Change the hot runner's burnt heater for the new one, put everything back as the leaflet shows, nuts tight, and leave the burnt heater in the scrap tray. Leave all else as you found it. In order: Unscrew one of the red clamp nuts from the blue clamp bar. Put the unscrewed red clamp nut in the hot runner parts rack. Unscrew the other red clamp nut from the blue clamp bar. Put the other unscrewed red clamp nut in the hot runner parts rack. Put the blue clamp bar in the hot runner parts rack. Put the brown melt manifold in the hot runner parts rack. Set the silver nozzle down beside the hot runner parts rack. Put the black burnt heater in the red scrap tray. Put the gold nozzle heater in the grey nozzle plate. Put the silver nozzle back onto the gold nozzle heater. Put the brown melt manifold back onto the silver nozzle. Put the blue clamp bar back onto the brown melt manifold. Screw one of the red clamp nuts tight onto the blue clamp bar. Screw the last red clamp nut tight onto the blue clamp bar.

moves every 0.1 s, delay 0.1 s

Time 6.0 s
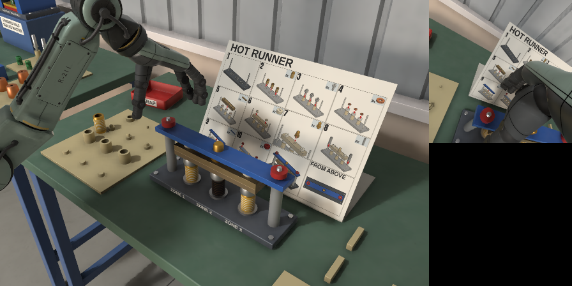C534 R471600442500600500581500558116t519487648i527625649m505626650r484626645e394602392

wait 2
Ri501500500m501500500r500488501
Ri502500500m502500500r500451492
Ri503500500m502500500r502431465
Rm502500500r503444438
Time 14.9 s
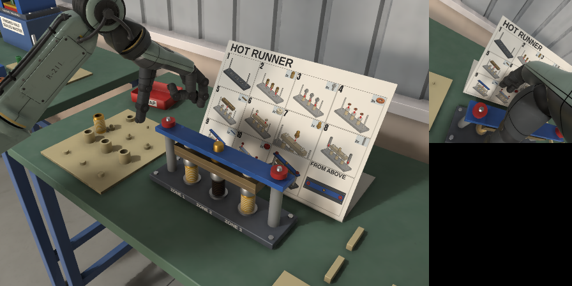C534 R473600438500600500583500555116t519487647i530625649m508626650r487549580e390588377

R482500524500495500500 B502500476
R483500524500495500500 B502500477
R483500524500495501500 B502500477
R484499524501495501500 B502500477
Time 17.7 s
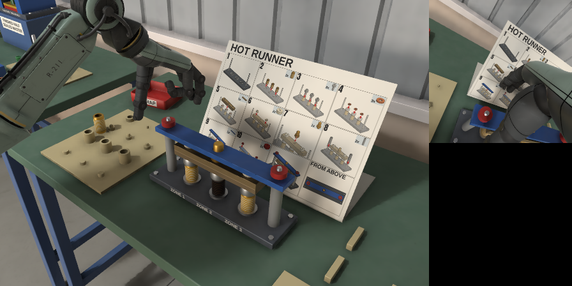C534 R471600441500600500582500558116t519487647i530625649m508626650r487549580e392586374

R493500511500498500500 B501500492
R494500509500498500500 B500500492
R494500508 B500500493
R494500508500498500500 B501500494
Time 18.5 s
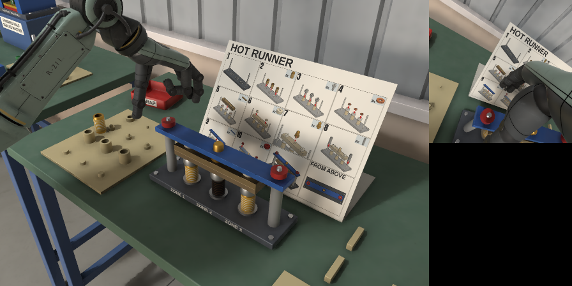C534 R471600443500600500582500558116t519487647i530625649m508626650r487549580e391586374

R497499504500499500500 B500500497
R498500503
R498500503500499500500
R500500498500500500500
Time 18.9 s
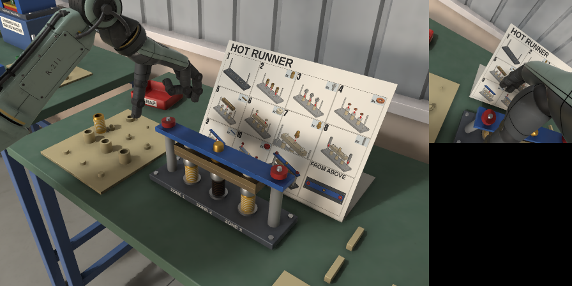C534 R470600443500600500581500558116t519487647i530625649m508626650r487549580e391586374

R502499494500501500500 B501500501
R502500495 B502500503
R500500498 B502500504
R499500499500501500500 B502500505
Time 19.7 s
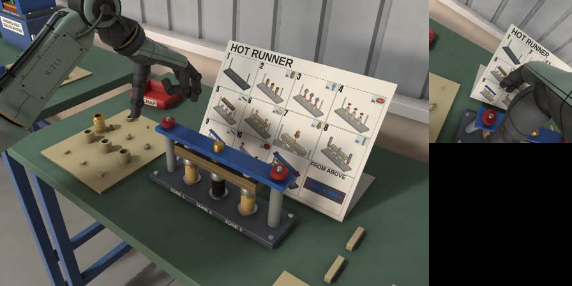C534 R470599444500600500581499559116t519487647i530625649m508626650r487549580e392586374

R501500496500502500500 B506500510
R500500495500502500500 B506500511
R500500494500502500500 B507500513
R501499494500502500500 B508500514
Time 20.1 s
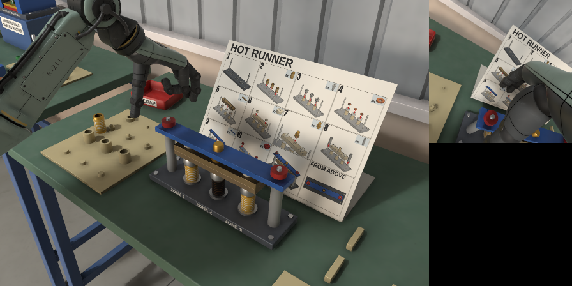C534 R469600444500600500581499559116t519487647i530625649m508626650r487549580e393587373

R501500493500502500500 B508500514
R502500491500503501500 B508500515
R502500491499503500500 B509500516
R501500491499503500500 B510500517
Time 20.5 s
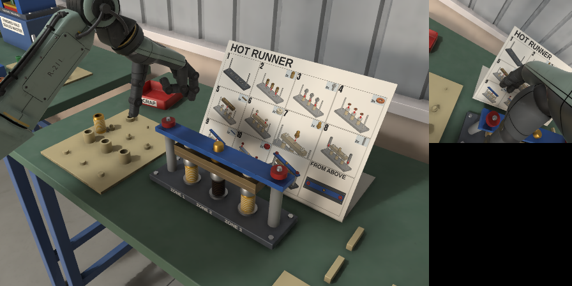C534 R468600445500600501580500560116t519487647i530625649m508626650r487549580e394588372

R502500490500503500500 B510500518
R503500490500503500500 B510500518
R502500490500503500500 B511500519
R502500489500504500500 B511500520
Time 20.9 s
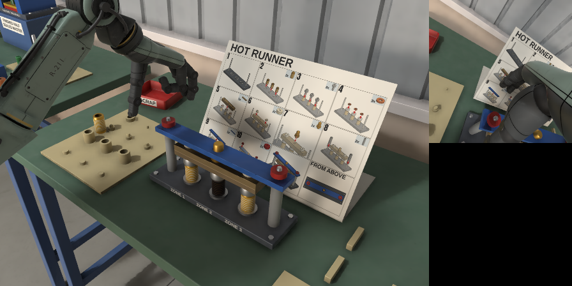C534 R468600446500600500580500560116t519487647i530625649m508626650r487549580e396589372

R503500488500504500500 B511500521
R503500488500504500500 B512500521
R503500487500504500500 B513500522
R503500487499504500500 B513500523
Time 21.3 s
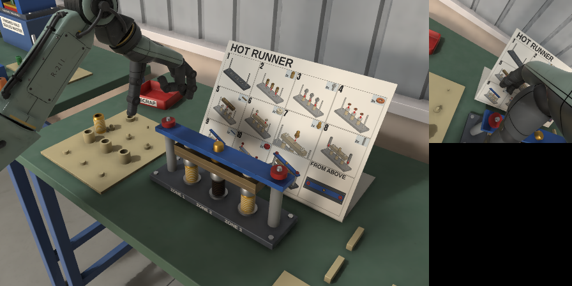C534 R467599446500600501580499561116t519487647i530625649m508626650r487549580e398590371

R503500487499504500500 B513500523
R503500486500504500500 B513500523
R504500485500504500500 B513500524
R504500485500505500500 B513500524
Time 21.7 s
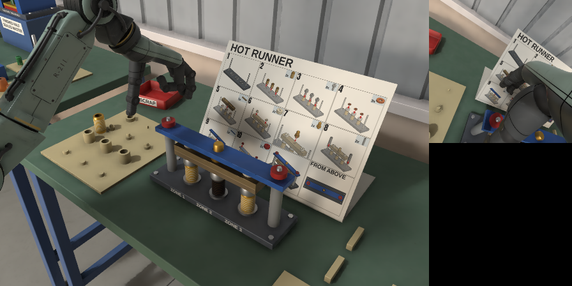C534 R466600447500600500579500561116t519487647i530625649m508626650r487549580e401591369

R504500486500505500500 B513500524
R504500486499504500500 B514500524
R504500485499504500500 B514500525
R505500485500505500500 B514500525
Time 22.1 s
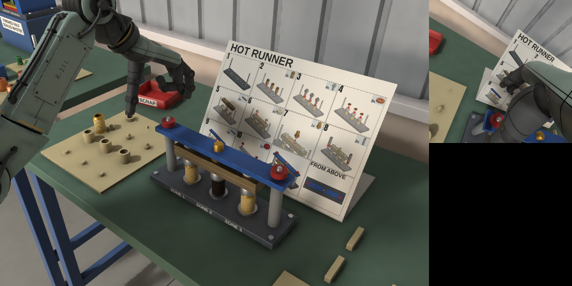C534 R466599447500600500579499562116t519487647i530625649m508626650r487549580e404592368

R505500485500505500500 B514500525
R504500485500505500500 B514500524
R504500484500505500500 B513500524
R505500484499505500500 B513500524
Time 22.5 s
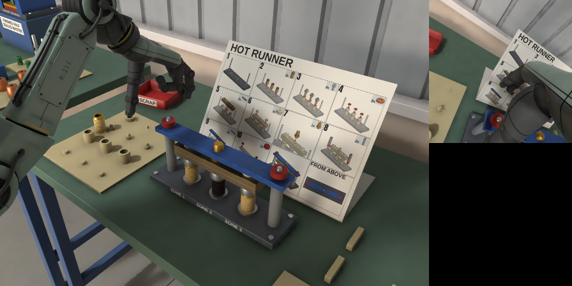C534 R466600447500600501579499561116t519487647i530625649m508626650r487549580e407594367

R505500485499504500500 B514500524
R505500486500504500500 B514500524
R505500485500505500500 B513500524
R504500485500505500500 B513500523
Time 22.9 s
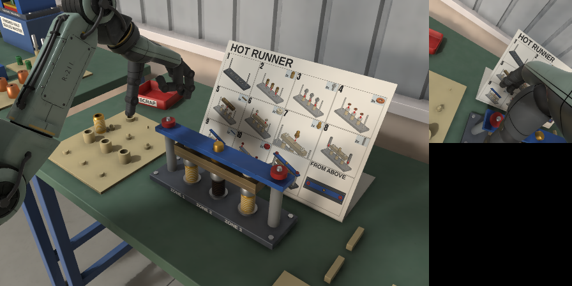C534 R466600447500600500579499562116t519487647i530625649m508626650r487549580e410595366

R504500486500504500500 B513500523
R505500486499504500500 B512500523
R506500486499505500500 B512500522
R505500486500505500500 B512500521
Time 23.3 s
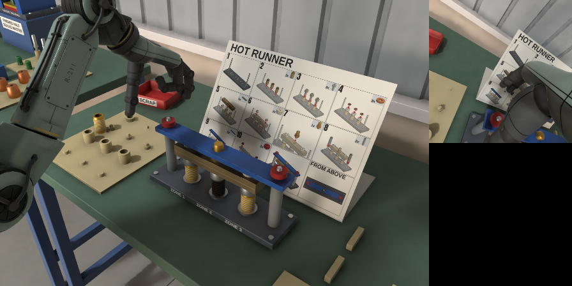C534 R466600446500600500578499562116t519487647i530625649m508626650r487549580e413596365

R505500486500504500500 B512500520
R505500486499504500500 B511500519
R505500487499504500500 B510500519
R504499488500504500500 B510500519
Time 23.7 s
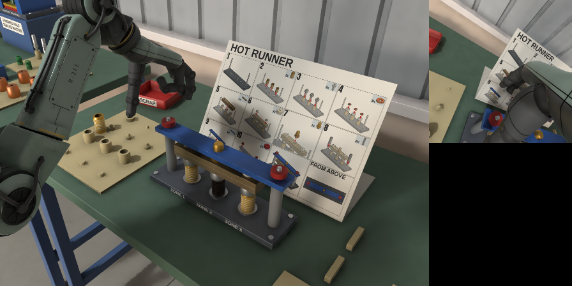C534 R467600446500600500579500561116t519487647i530625649m508626650r487549580e416597365

R504500489500504500500 B510500518
R505500489500503500500 B510500516
R505500488500503500500 B509500515
R504500489500504500500 B508500515
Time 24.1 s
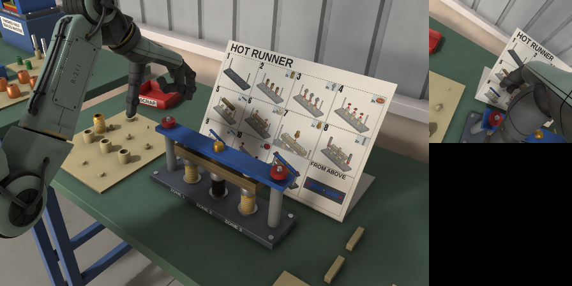C534 R467599446500600500579500561116t519487647i530625649m508626650r487549580e418598364

R503500491499503500500 B508500514
R503500491499503500500 B508500513
R505500491500503500500 B507500512
R505500492500502500500 B506500510
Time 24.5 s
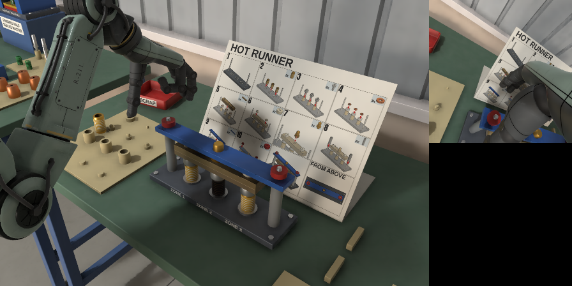C534 R467600445500600500580500561116t519487647i530625649m508626650r487549580e420599364

R503500492500502500500 B505500509
R503500493500503500500 B505500508
R503500495 B504500507
R503500495500501500500 B504500507
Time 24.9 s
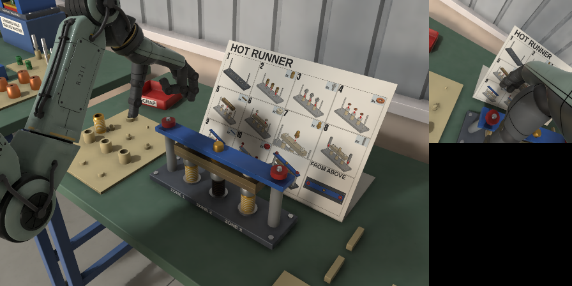C534 R468600444500600500580500560116t519487647i530625649m508626650r487549580e421599363

R502500495500501500500 B503500505
R502499496500502500500 B502500504
R502500497 B502500503
R502500498
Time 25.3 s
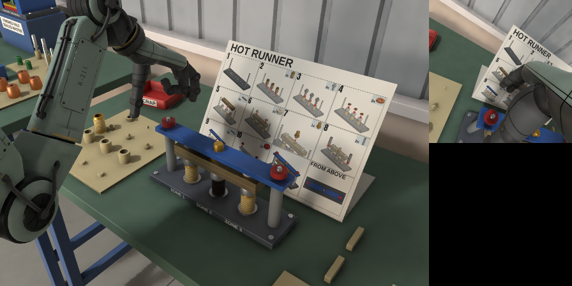C534 R469600444500600501580500559116t519487647i530625649m508626650r487549580e422599363

R503500498
R502500498499501500500
R501500498
hold
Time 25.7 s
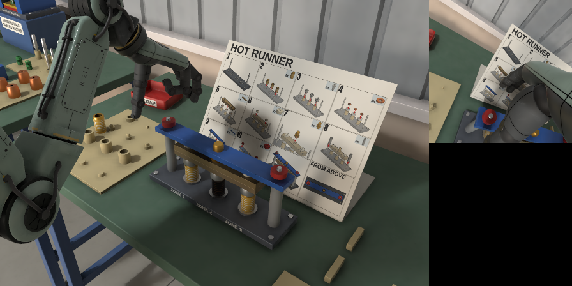C534 R470600443500600500581500559116t519487647i530625649m508626650r487549580e423599363

hold
hold
R501500500500502500500t500503501i500494501m500497500
R501501500500504500500t500507501i500491501m500493500
R501502500500507500500t500509501i500489500m500490500
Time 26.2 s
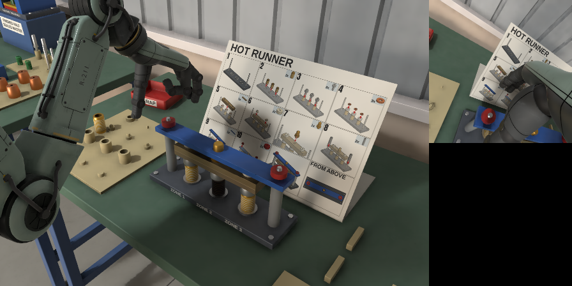C534 R470600443500600500582500558116t519488648i530623650m508625650r487549580e423599363

R501503499500511500500t500510500i500490500m500490500
R501504499500514500500t500510500i500490500m500490500
R501505500500516500500t500510500i500490500m500490500
R501506500500517499500t500510500i500490500m500489500
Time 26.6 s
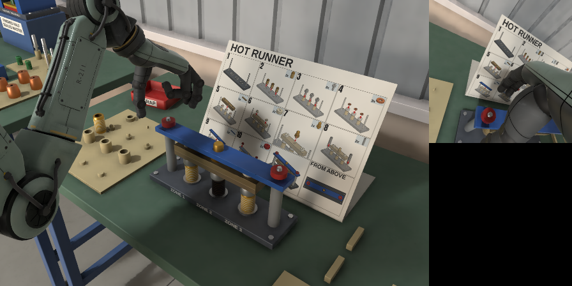C534 R471601443500600500590500544091t520501649i530608650m508612650r487549580e422599364

R500506500500517499500t500511500i500490500m500489500
R500506500500515500500t500511500i500490500m500489500
R501505500500512500500t500510500i500495500m500490500
R501503500500509500500t500503500i500496500m500495500
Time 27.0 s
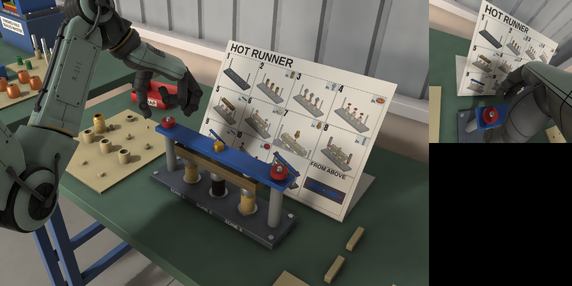C534 R471604443500600500598500520063t520514649i530595650m508598650r487549580e421598367

R500503500500506500500t500502500m500497500
R499509500t500498500i500499500m500499500
R499514499499501500500t500510499i500495499m500494499r500500499
R500513499t500501500i501500500m500499500r499500500
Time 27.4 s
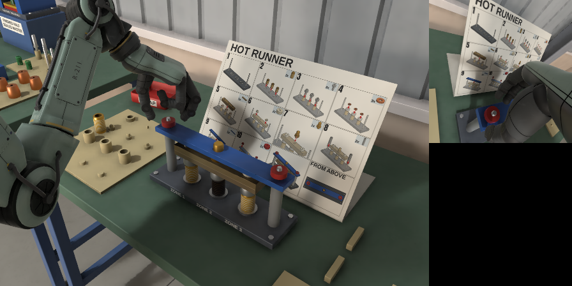C534 R471606443500600500599500510054t520518649i530591650m508592650r487549580e421598368

R500509500t500503500i500499500m500499500
Rt500498500i500502500m500502500r500500501
hold
Rm500502500
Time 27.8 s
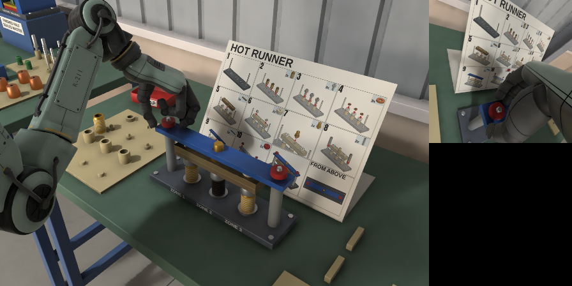C534 R471610443500600500600500510049t520522649i531590650m508589649r486548580e420599366

hold
Rt500502500i500499500m500499500
Rt500505500i500495500m500495500
Rt500509500i500492500m500492500
R501500500t500510500i500490500m500490500
Rt500510500i500490500m500489500
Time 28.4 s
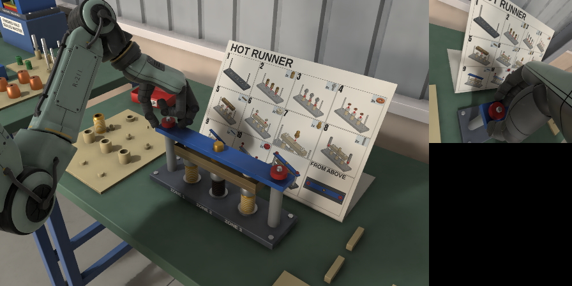C534 R471610443500600500600500510037t520528649i531584650m508584649r487548580e420599366

Rt500506498i500498499m500498499r500500499
R500501500500497500500t502523493i498491497m500494497r500500497
R500501500500482500500t504539485i497483494m499488494r500500496
R501500499500467500500t506546480i497478492m499484492r500500496
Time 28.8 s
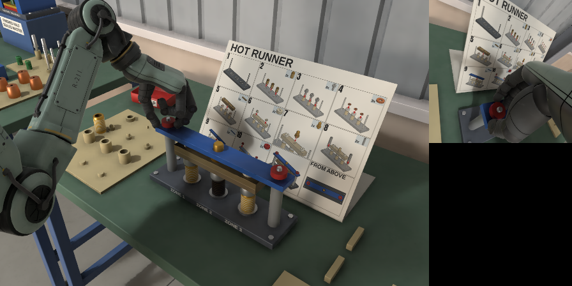C534 R471610443500600500599500516030t520530648i531581649m508577648r487549578e420599365

R502500499501462500500t505544481i498478493m499483493r500500497
R503500499501462500500t503537483i498478493m500485494r500500497
R502500500501462500500r500500497
R502500501501462500500r500501497
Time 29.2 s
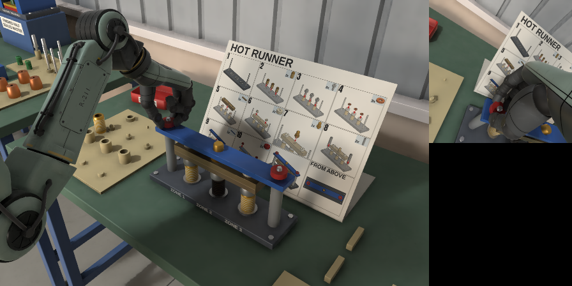C534 R471610442500600500575500567016t523540647i532577649m507572647r487549574e420601356

R502500501500462500500t501537483i495479492m500486494r500501497
R501501501500462500500t501534485i495481493m500488495r500501497
R501501501501462500500t500531487i496482494m500489495r500501497
R501501500501461500500t499528489i497483495m500490496
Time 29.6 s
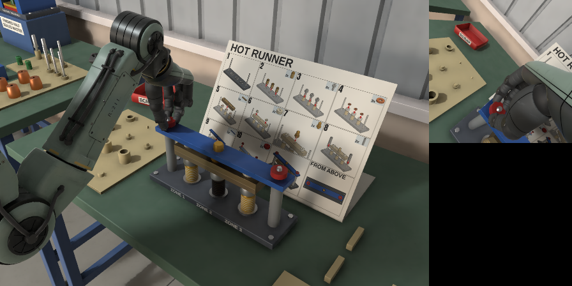C534 R471610442500600500526500597018t523539647i531577649m508573647r487550570e423601355

R501501500500460500500t499527489i497484494r500501498
R500501500499460501500t499526490r500501499
R500501500500471501500t499527489i497483494m500488495
Rt500532487i497481494m500486494
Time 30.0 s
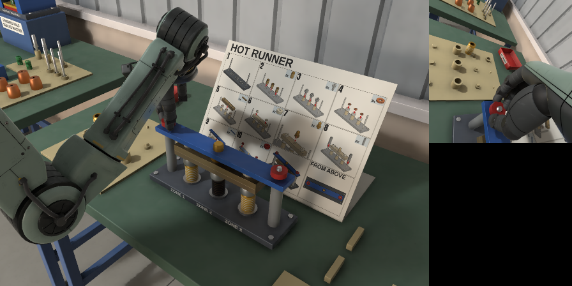C534 R472610443500600500468500595020t522538647i531578649m507575648r486551567e433598362

R500500499500498500500t501536484i497479493m500484493
Rt501539482i497477492m500482492
Rt501535485i497479493m500484493
R499501500t500517495i498491497m500492497
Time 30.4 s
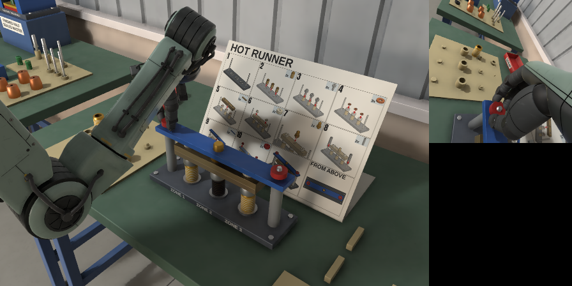C534 R472610443500600501463499593020t522538647i532578649m508575648r486551567e435597364

Rt501500500i499501500m499500500
R502501510499502500500t500499500m500501500
R506501524499505500500i499501500
R505500531500507500500t499503499i500501500m500502500
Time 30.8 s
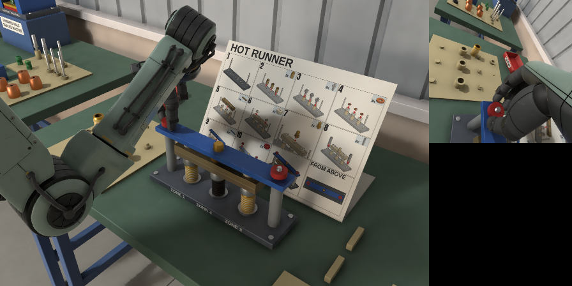C534 R472610445500600500466500594029t523530649i531579650m507576648r486551567e436597365

R498500530501507500500t500509498i500503500m500503500
R487500523501507500500t504507498i500506500m500506500r500499502
R478499512501507500500t504499499i500509500m501510501r500498506
R478499497501507499500t502492500r500499506
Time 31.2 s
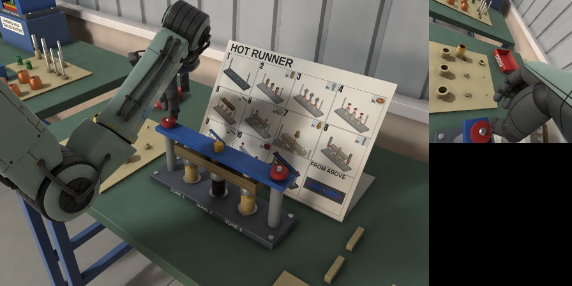C534 R470610456499600499475500597030t520534647i531584650m507581648r487551569e437595370

R486499485501507499500t501491501i500503500r500499507
R497501479501508500500t500490502m500502501r500499506
R506502479500508501500t498489502r500499505
R516502484500507500500t495489501
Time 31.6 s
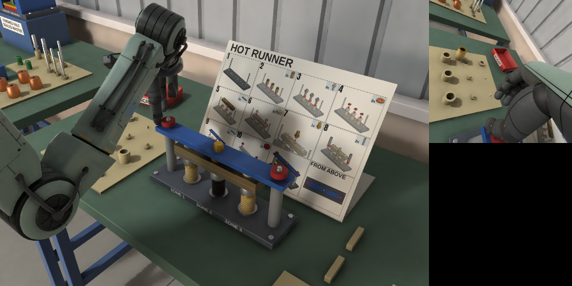C534 R465610450500600500486500599042t525527648i531589650m508588650r487549578e430598364

R523500492500507500500t494493500
R523500502500507500500t494498500
R518500512500506500500t496501501
R510500519500506500500t500505500
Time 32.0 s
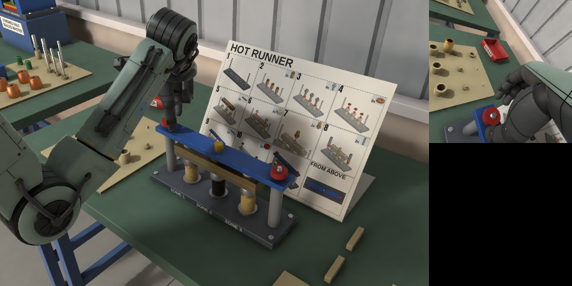C534 R474610448500600501497499600052t518517649i531589650m508589650r487548579e431598362

R501499522500507499500t501507500
R491500517500507499500t503509499
R480500510500507500500t506510500
R477500498501507500500t509506500
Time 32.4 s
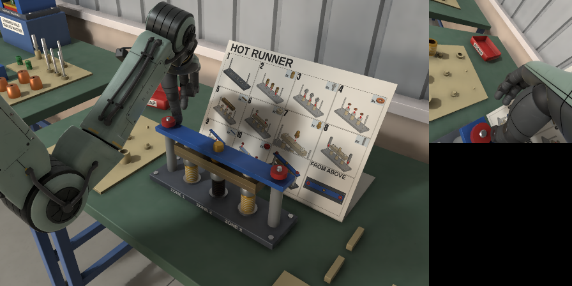C534 R474610456500600500507500600045t512524648i531589650m508589650r487548579e433597367

R482501484501507500500t511499501
R493501477500508500500t508493501
R505501475500508500500t503489502
R516501482500507500500t497487502
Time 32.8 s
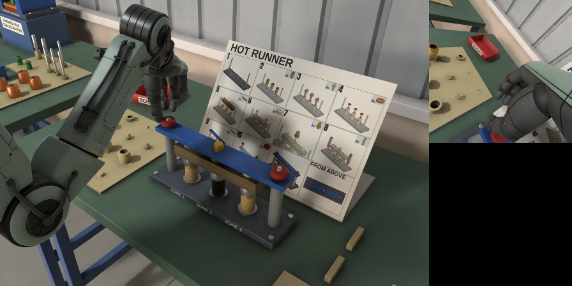C534 R468610450500600500518500598037t528532647i531589650m508589650r487548579e427599362

R522501491500507500500t493489501
R522500501500507500500t491495500
R519500511500507500500t490502500
R511500518500507499500t493506499
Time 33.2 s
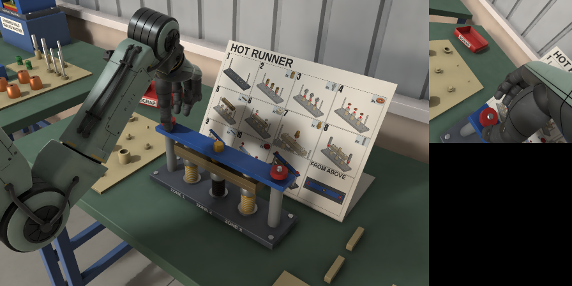C534 R477610447499600501529500596055t522514649i531589650m508589650r487548579e428599360

R501499522500506499500t496509499
R490499517500507500500t501509499
R480498510500507500500t505508500
R477499497500507500500t509504501
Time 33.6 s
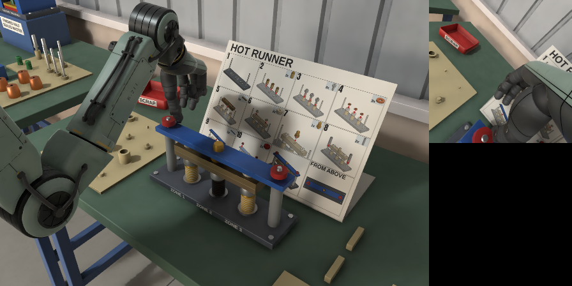C534 R477609455500600500539500592043t510527647i531589650m508589650r487548579e429598365

R481500484500507500500t510497502
R491502477500507500500t508490502
R504502475500508500500t502485502
R515501480500508500500t496485502
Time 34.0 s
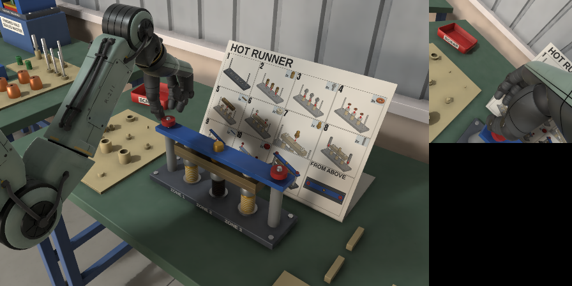C534 R470609450500600501548500588037t527532648i531589650m508589650r487548579e424600360

R522501489500507500500t492489501
R523501501499507500500t490497500
R521500511499507499500t492503500
R511499518500506499500t496507499
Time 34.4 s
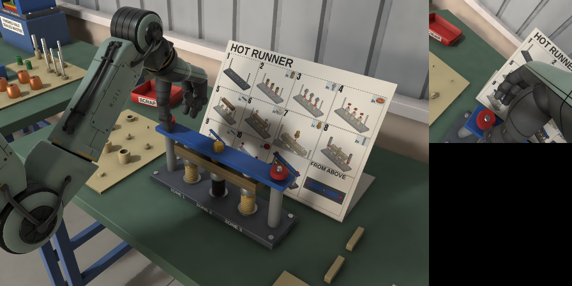C534 R479609447499600500558500582056t518513649i531589650m508589650r487548579e425600359

R500499522500507500500t500510499
R488499517500507500500t505510500
R479500507501507499500t508506501
R477500496501507500500t512500501
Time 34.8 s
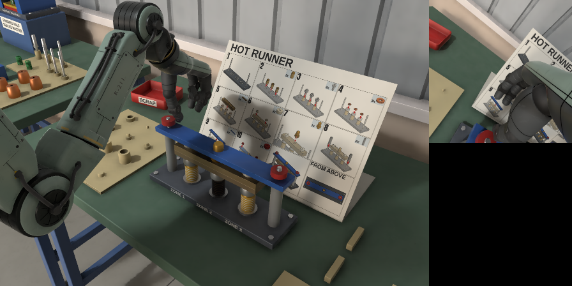C534 R479609454500600500566500576040t511529647i531589650m508589650r487548579e427598365

R481501485500507500500t510493502
R491503477500508500500t505488502
R504502474500508500500t498486502
R508501481499505500500t494489501
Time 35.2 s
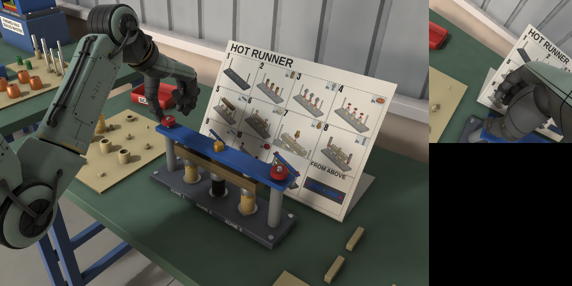C534 R473609448500600501574499568043t528527649i531589650m508589650r487548579e423600361

R505501492t491495500
R502501498t493500499
Rt495502499
R500500500500500500500t497503499
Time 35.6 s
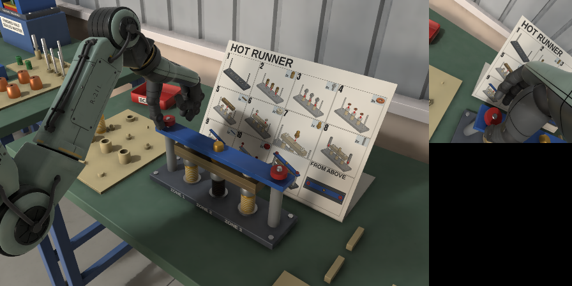C534 R475609445500600500576500565052t520518649i531589650m508589650r487548579e422600358

R506500498t498504500
R515500497t500505500
R519501503t500506500
R518501512t502506500
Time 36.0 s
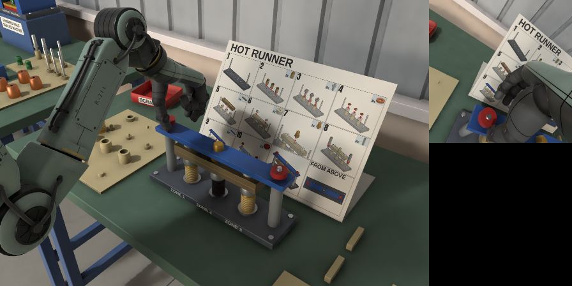C534 R479609444500600500576500565050t516520649i531589650m508589650r487548579e423600358

R509500519
R497500523t504505500
R486500518t504502500
R477501509t507499500
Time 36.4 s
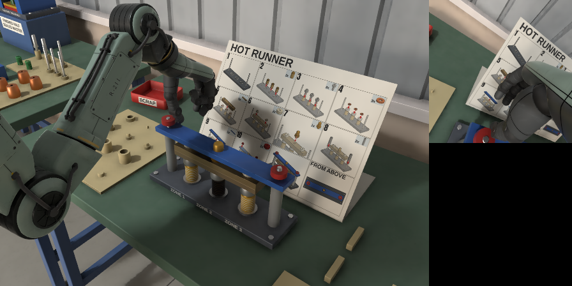C534 R481610452500600500576500566041t515529648i531589650m508589650r487548579e426599365

R477501497t506494501
R481501486t504490501
R492501479t499489501
R503500477t495489501
